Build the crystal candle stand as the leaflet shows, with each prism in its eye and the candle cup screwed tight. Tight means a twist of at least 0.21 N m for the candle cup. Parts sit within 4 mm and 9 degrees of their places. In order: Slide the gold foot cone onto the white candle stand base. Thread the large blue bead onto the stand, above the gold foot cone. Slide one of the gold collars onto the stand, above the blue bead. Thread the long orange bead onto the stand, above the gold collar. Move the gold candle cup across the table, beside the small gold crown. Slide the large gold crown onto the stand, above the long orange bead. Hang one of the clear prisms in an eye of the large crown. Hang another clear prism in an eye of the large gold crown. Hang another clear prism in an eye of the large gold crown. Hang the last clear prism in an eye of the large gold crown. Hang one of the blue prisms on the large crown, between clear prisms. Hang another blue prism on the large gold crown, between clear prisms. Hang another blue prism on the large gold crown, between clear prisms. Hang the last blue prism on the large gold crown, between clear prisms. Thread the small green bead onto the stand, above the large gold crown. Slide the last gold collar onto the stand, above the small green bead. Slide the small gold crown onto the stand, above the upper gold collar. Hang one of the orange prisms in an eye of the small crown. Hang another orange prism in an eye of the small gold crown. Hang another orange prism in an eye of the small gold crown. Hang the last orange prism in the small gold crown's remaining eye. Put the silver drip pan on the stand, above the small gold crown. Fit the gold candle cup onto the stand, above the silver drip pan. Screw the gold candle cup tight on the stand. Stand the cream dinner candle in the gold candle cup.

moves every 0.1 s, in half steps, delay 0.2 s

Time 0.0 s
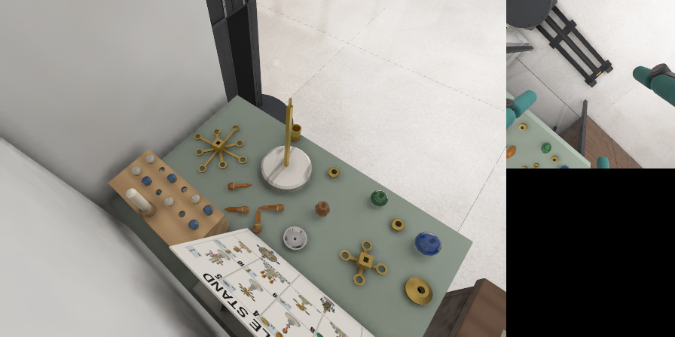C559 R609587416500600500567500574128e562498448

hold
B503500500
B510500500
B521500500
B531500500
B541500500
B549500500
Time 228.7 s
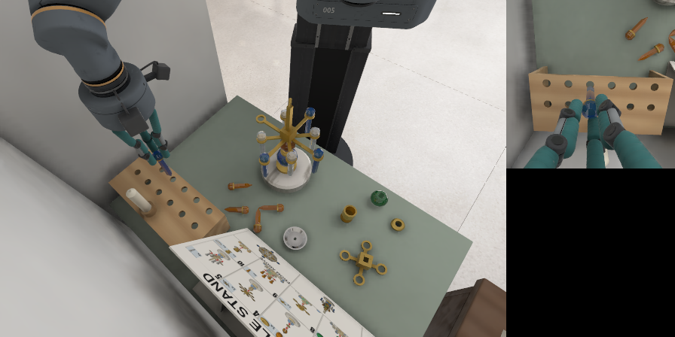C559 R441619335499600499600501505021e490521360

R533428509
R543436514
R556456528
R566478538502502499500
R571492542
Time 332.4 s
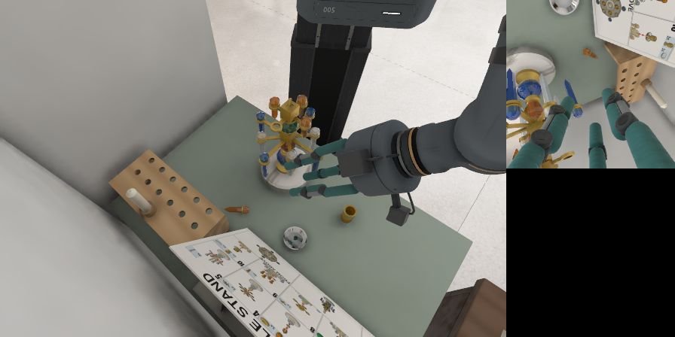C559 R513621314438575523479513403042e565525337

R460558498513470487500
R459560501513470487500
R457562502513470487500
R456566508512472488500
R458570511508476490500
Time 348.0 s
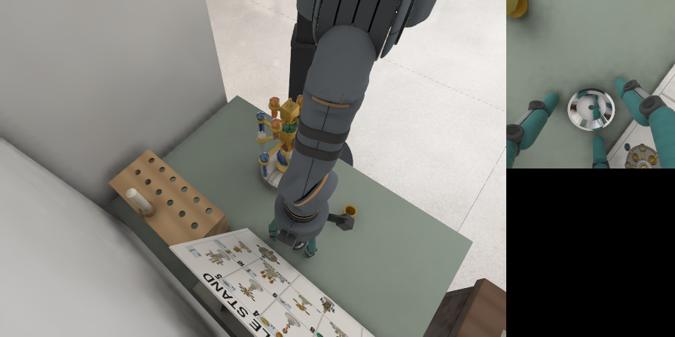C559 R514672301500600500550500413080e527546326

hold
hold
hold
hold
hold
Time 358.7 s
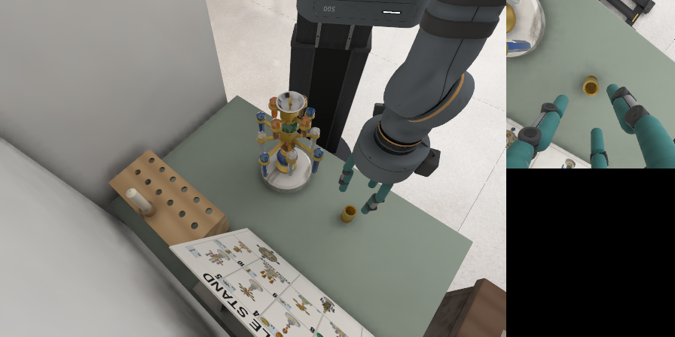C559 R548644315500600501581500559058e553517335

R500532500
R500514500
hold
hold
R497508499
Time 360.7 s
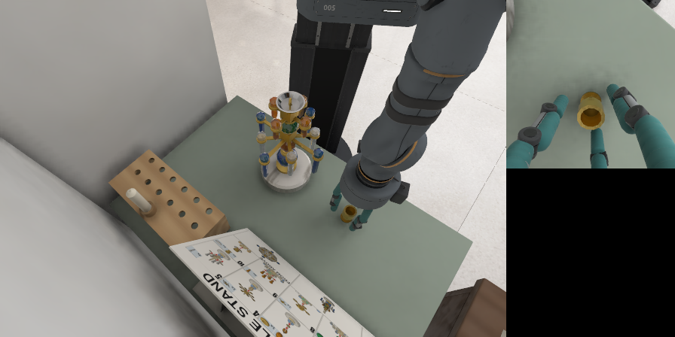C559 R548667315500600500581500558057e551536327

hold
hold
hold
hold
hold
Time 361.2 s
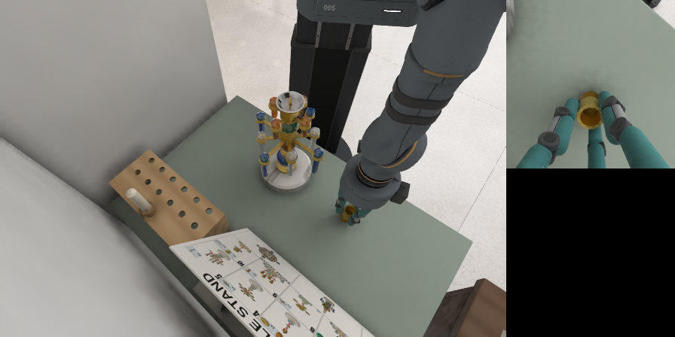C559 R548667315500600500581500558031e551536327

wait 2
R500490500
R500476500
R500458500
R500446500
R500438500
R500436500
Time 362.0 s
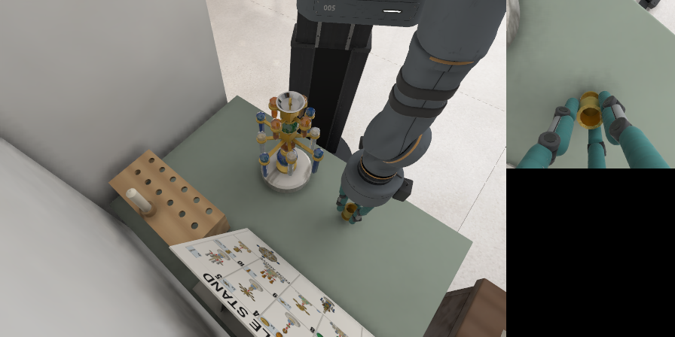C559 R548661315500600500581500558031e552528329

R497434499
R498432501502498499500
R498430504502494499500
R496426505500490500500
R491422508500484500500
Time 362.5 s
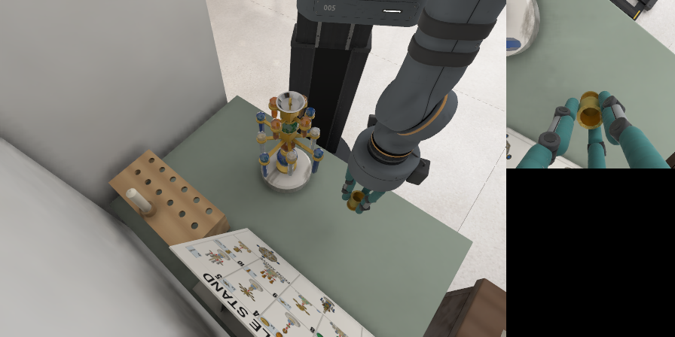C559 R548643315500600500581500559031e553513337

R488418512500478500500
R484418516502470499500
R482418517502466499500
R481420518503466501500
R482422520501464502500
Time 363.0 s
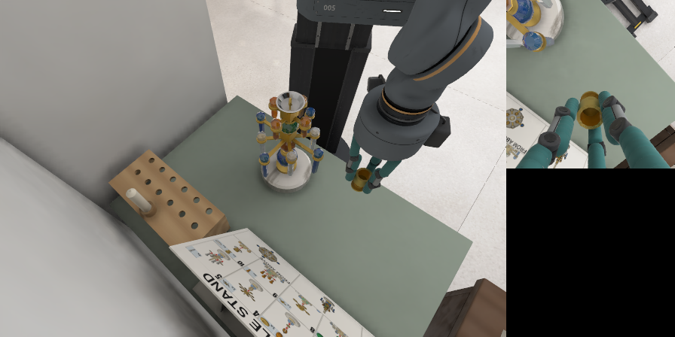C559 R545621318500600499567500574031e553497352

R481422518500464500500
R479422519502464499500e499476561
R475430524502464499500
R471440529503466501500
R466452534503466501500
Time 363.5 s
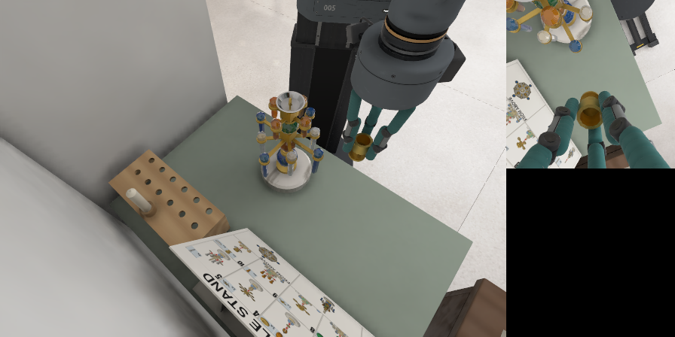C559 R539600323500600499539501592031e552488369

R460462538500464500500
R453474546500464500500
R449484551503464501500
R446494555503466501500
R446500555502466499500
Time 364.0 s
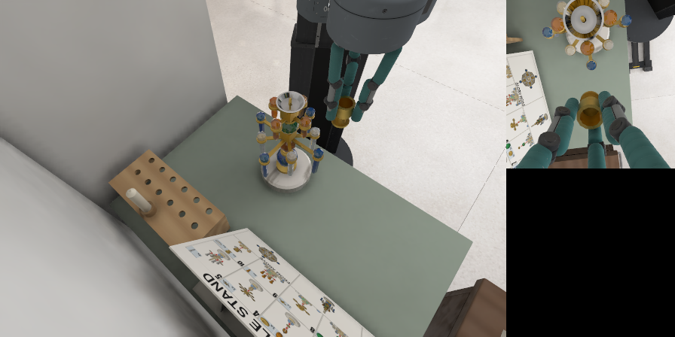C559 R529589334500600499507501600031e549485382

R447502552500468500500
R453502546501474502500
R463506536503484501500
R475510524
R483512515
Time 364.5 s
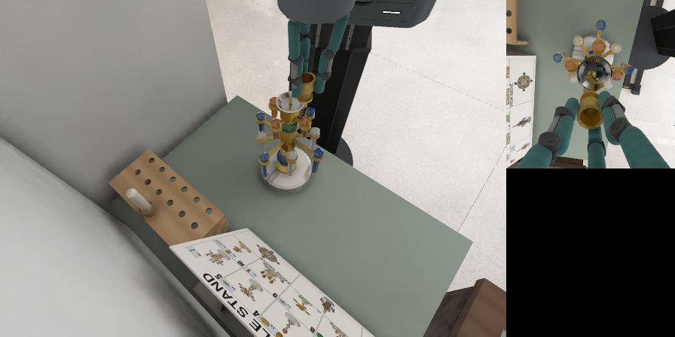C559 R516589347500600499479501598031e544485389

R488512512501500502500
R494512506
R498512501
R500508500
hold
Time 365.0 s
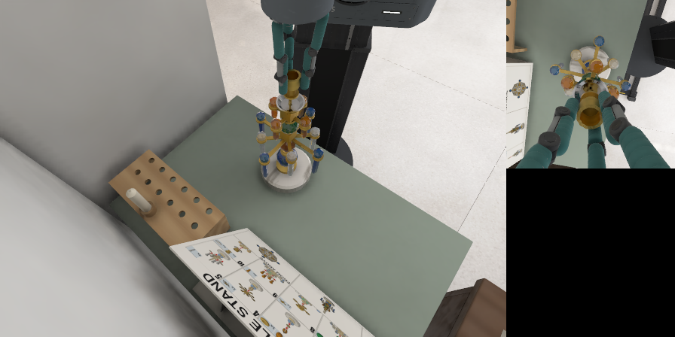C559 R512593351500600500477500597031e542485388

hold
hold
R499502498
R499504498
R500506500
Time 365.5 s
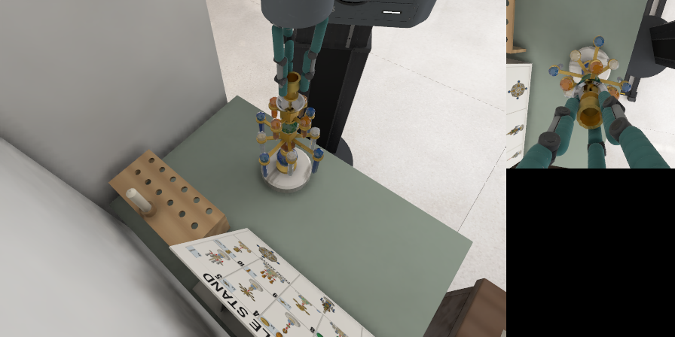C559 R512593351500600500478500597031e541485388

R501506502
R501506502
R500504500
R500504500
R500504500
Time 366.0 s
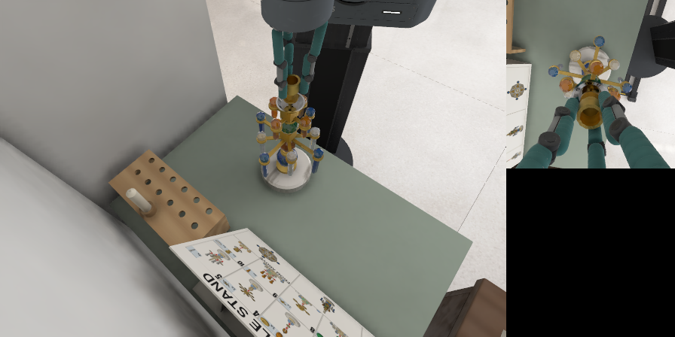C559 R512595351500600500478500597031e541485387

hold
R500500500
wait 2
R500500500
R500502500
R500504500
R500504500
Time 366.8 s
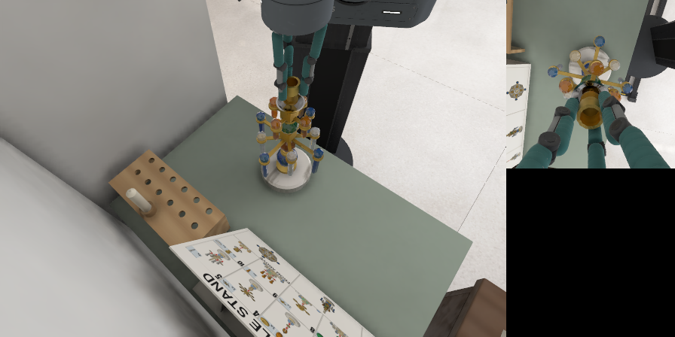C559 R512596351500600500478500597031e540485386

R500504500
hold
hold
R500500500
hold
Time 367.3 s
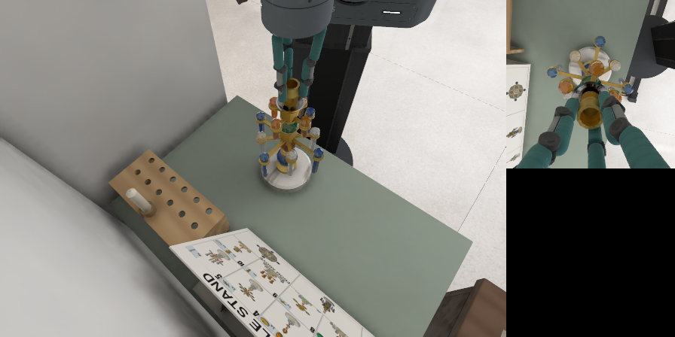C559 R512597351500600500478500597031e540485386

hold
R500500500
R500502500
R500504500
R500504500
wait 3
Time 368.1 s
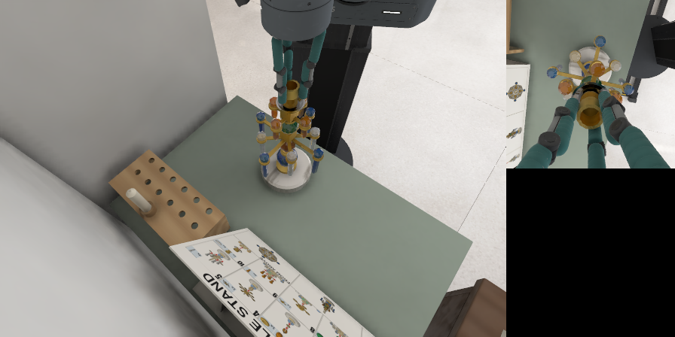C559 R512598351500600500478500597031e539485385

R500500500
R502502499
R502504499
hold
R500506500
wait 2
R500506500500524500500
R500506500500550500500
R500506500500560500500
R500504500500562500500
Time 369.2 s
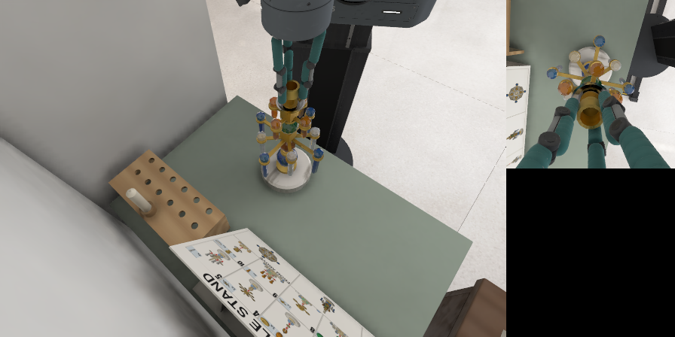C559 R512598351500600500489500599031e540485385

R500504500500562500500
R500504500502562499500
R500504500502560499500
R500504500500560500500
R500504500500562500500e510502489
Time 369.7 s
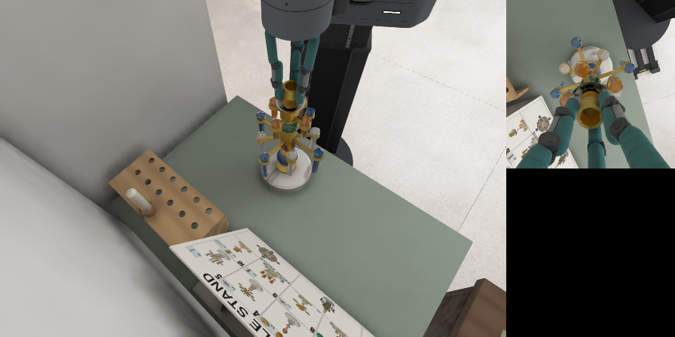C559 R512598351500600500544500590031e541485383

R500504500500562500500
R500504500500560500500
R500504500500560500500
R500504500500562500500
R500504500500556500500
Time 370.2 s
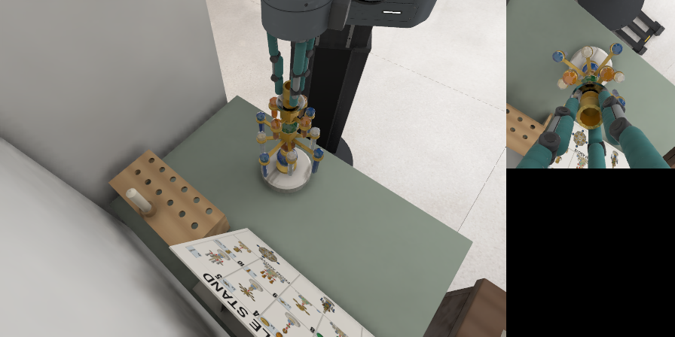C559 R512598351500600500585500553031e544486382

R500504500500536500500
hold
hold
hold
R500504500499528498500
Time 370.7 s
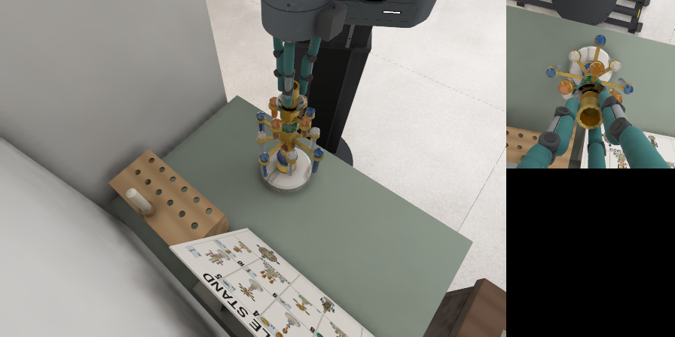C559 R512598351499600500597501523031e544486382

R500504500499556498500
R500504500500566500500
R500504500502566499500
R500504500502566499500
R500504500500566500500
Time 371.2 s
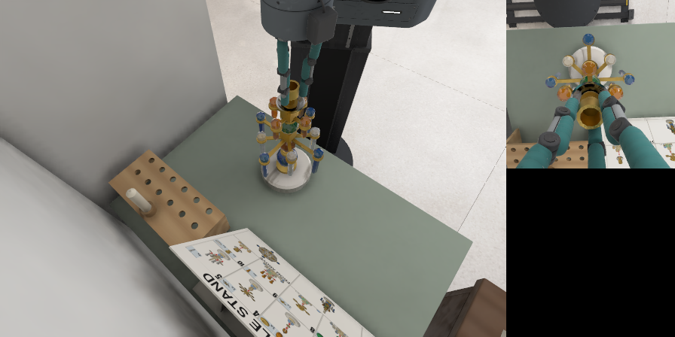C559 R512598351500600500599500485031e545486381

R500504500500566500500
R500504500500566500500
R500504500500566500500
R500504500500562500500
R500504500500540500500
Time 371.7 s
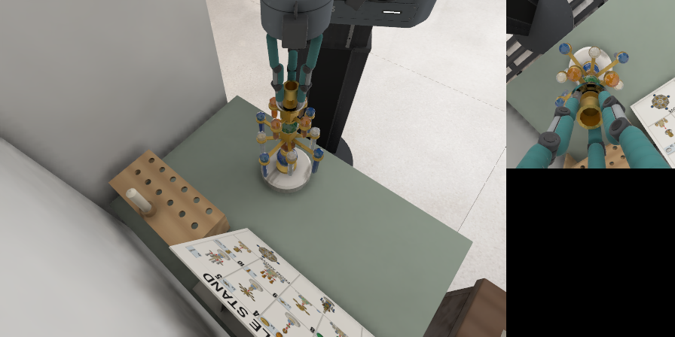C559 R512598351500600500573500431031e545486380

hold
hold
hold
R500504500500528500500
R500504500500556500500
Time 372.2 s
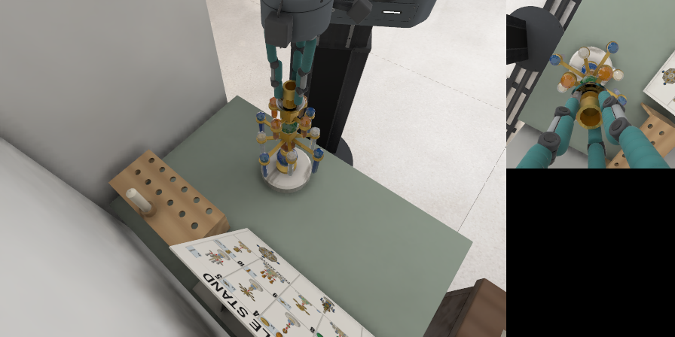C559 R512598351500600500555500416031e546486380

R500504500500566500500
R501504502500566500500
R501504502500566500500
R501504502500566500500
R501504502500566500500
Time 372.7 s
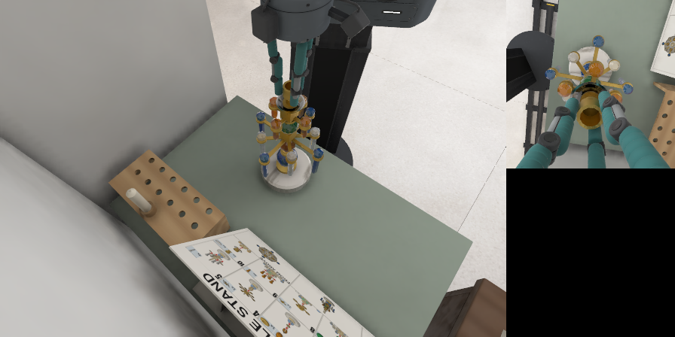C559 R512598351500600500508500400031e546487380

R501504502500566500500
R501504502500568500500
R501504502500562500500
R501504502500540500500
hold
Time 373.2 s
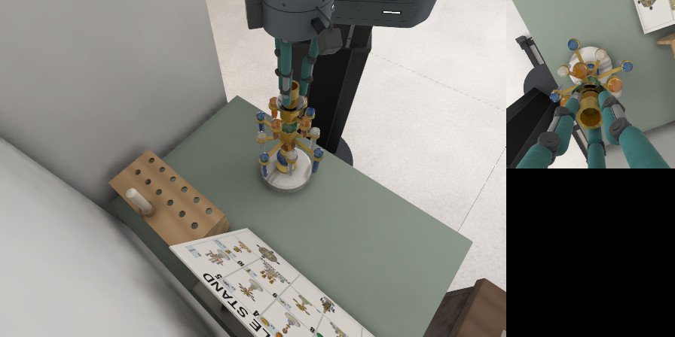C559 R512598351500600500449500414031e547487380

hold
hold
R500502500500526500500
R500502500500550500500
R501504502500560500500
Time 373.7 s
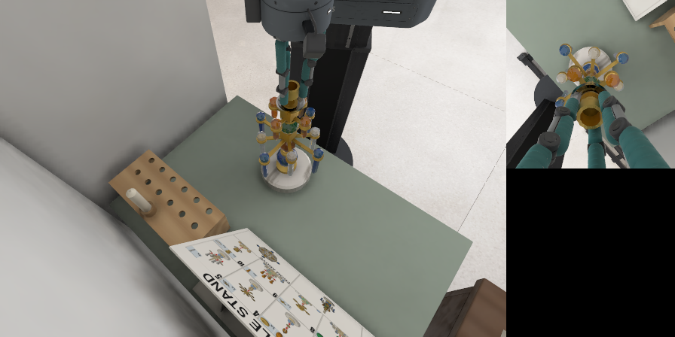C559 R512598351500600500438500421031e547487380

R500504500500562500500
R500504500500562500500
R500504500500560500500
R500504500500560500500
R500504500500556500500
